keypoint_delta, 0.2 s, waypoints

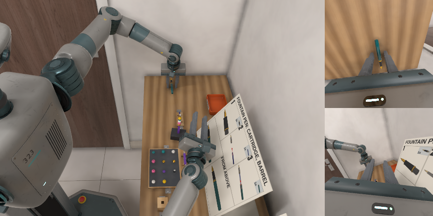R 156 752 639, 17 0 99, 89 42 -15, 32. L 63 961 1058, 0 98 18, -100 0 -1, 36. Base. Camera 978, 1 74 68, 100 -1 0

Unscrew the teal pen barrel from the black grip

R500500500 L500506500505500499496500499 B500500500
